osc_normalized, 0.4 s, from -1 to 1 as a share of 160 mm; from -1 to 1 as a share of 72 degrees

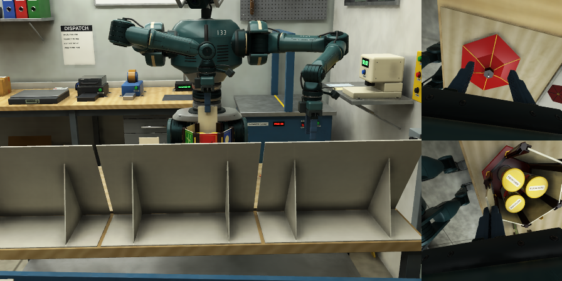R 357 0 244, 0 0 -100, 100 1 0, 2. L 450 358 171, 0 0 -100, 100 -1 0, 62. Base. Camera 2002 -12 597, -96 1 -28, 2 100 -1

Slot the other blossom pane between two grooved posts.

[-0.005, -0.004, -0.333, 0.000, 0.000, 0.000, 1.00, 0.000, 0.000, 0.000, 0.000, 0.000, 0.000, -0.14, 0.000, 0.000, 0.000]
